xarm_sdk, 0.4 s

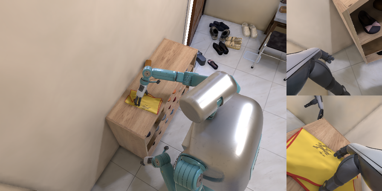R 615 -152 636, 0 -2 -100, 9 100 -2, 96, tips 15 -8 124, 22 102 125, 4 106 125. L 342 191 543, -19 -7 -98, -92 -33 20, 96, tips 15 12 123, 21 -106 124, 4 -106 125. Camera 169 425 1853, 32 -42 -85, -86 -51 -7
right.set_servo_cartesian([614.6, -151.8, 636.2, -178.7, 0.4, 174.9])
right.set_gripper_position(850)
right.move_thumb(14.6, -8.2, 124.1)
right.move_index(21.5, 101.6, 125.2)
right.move_middle(4.4, 106.2, 124.7)
left.set_servo_cartesian([341.6, 191.1, 543.4, 168.2, -0.1, -70.3])
left.set_gripper_position(850)
left.move_thumb(15.2, 12.0, 123.1)
left.move_index(21.2, -105.6, 124.2)
left.move_middle(4.1, -106.2, 125.3)

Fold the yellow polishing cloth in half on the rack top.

right.set_servo_cartesian([614.0, -155.1, 635.1, -178.5, 0.3, 174.9])
right.move_thumb(14.7, -11.7, 123.3)
right.move_index(21.5, 105.9, 124.4)
right.move_middle(4.3, 109.4, 125.8)
left.set_servo_cartesian([341.7, 191.2, 543.3, 168.2, 0.0, -70.4])
